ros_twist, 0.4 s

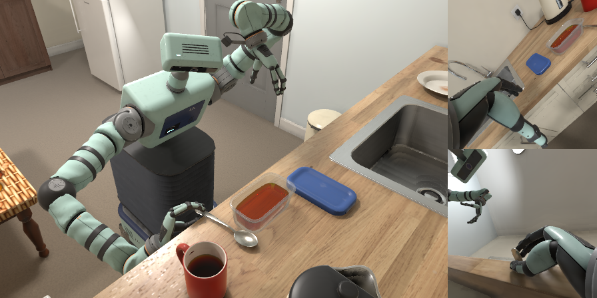R 615 -299 -1, 45 89 8, -16 -1 99, 16, tips 13 25 105, 20 53 105, 5 53 105. L 503 65 164, 0 0 -100, -100 0 0, 81, tips 13 10 103, 18 -89 104, 3 -90 105. Camera 1048 -659 616, -56 57 -60, 71 70 0

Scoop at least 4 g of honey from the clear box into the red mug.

right_twist: {linear: {x: -0.003, y: 0.000, z: 0.000}, angular: {x: 0.00, y: 0.00, z: 0.00}}
right_gripper: {position: 0.009}
right_thumb: {thumb_x: 0.002, thumb_y: 0.012, thumb_z: 0.000}
right_index: {index_x: 0.000, index_y: -0.012, index_z: 0.000}
right_middle: {middle_x: 0.000, middle_y: -0.012, middle_z: 0.000}
left_twist: {linear: {x: 0.000, y: 0.000, z: 0.000}, angular: {x: 0.00, y: 0.00, z: 0.00}}
left_gripper: {position: 0.081}
left_thumb: {thumb_x: 0.000, thumb_y: 0.000, thumb_z: 0.000}
left_index: {index_x: 0.000, index_y: 0.000, index_z: 0.000}
left_middle: {middle_x: 0.000, middle_y: 0.000, middle_z: 0.000}
